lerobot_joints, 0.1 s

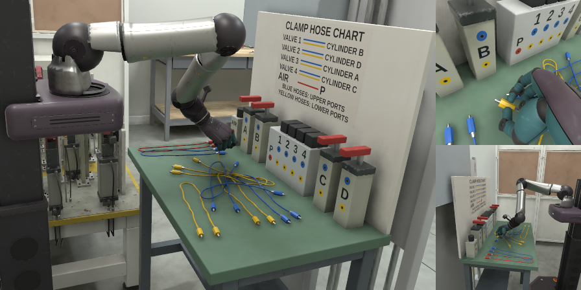R joints 23 82 52 109 41 -73 -4, 561 112 916, 40 31 -86, 53 -85 -6, 1, tips 18 35 106, 18 57 108, 7 45 62, -10 43 56, -22 41 51. Torso joints 847. Base. Camera -162 -1027 1393, 49 81 -33, 86 -50 7
{"j1.pos": 23.0, "j2.pos": 81.6, "j3.pos": 51.7, "j4.pos": 109.0, "j5.pos": 41.3, "j6.pos": -72.7, "j7.pos": -4.3, "grip.pos": 1, "thumb_x.pos": 17.8, "thumb_y.pos": 35.1, "thumb_z.pos": 106.0, "index_x.pos": 18.4, "index_y.pos": 57.0, "index_z.pos": 108.3, "middle_x.pos": 6.6, "middle_y.pos": 44.9, "middle_z.pos": 62.3, "ring_x.pos": -9.9, "ring_y.pos": 42.7, "ring_z.pos": 56.2, "little_x.pos": -21.7, "little_y.pos": 41.3, "little_z.pos": 50.9, "t1.pos": 847.2, "forward.pos": 0.0, "left.pos": 0.0, "turn_left.pos": 0.0}

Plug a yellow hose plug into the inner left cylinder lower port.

{"j1.pos": 28.5, "j2.pos": 83.7, "j3.pos": 58.7, "j4.pos": 104.5, "j5.pos": 53.8, "j6.pos": -69.7, "j7.pos": -1.6, "grip.pos": 0, "thumb_x.pos": 21.8, "thumb_y.pos": 59.1, "thumb_z.pos": 89.0, "index_x.pos": 24.4, "index_y.pos": 33.0, "index_z.pos": 89.3, "middle_x.pos": 6.6, "middle_y.pos": 44.9, "middle_z.pos": 62.2, "ring_x.pos": -9.9, "ring_y.pos": 43.7, "ring_z.pos": 55.2, "little_x.pos": -21.7, "little_y.pos": 42.3, "little_z.pos": 50.9, "t1.pos": 847.6, "forward.pos": -0.1, "left.pos": 0.2, "turn_left.pos": 0.0}
